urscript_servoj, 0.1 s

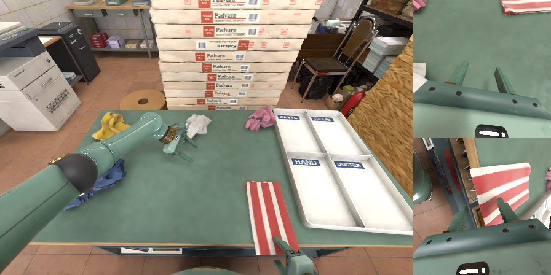R joints 4 61 -86 124 -24 -71 37, 203 -228 824, 66 14 -74, 74 0 67, 65. L joints 58 14 -64 41 122 -76 -80, 548 59 894, -5 -68 -73, -95 26 -17, 60. Torso joints 432. Base. Head 0 48. Camera 116 0 1468, 67 0 -74, 0 -100 0
servoj([0.0783, 1.0591, -1.5096, 2.1556, -0.4256, -1.2366, 0.6498]) # right
rq_move(105) # right
servoj([1.0071, 0.2392, -1.1240, 0.7167, 2.1259, -1.3286, -1.3951]) # left
rq_move(116) # left
set_torso([0.432])
set_base([0.000, 0.000, 0.0000])
set_head([0.0010, 0.8364])

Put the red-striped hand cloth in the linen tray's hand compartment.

servoj([0.1129, 1.0552, -1.4927, 2.1491, -0.3811, -1.2109, 0.6157]) # right
servoj([1.0070, 0.2397, -1.1242, 0.7177, 2.1256, -1.3283, -1.3947]) # left
set_base([0.000, 0.000, -0.0001])
set_head([0.0000, 0.8363])
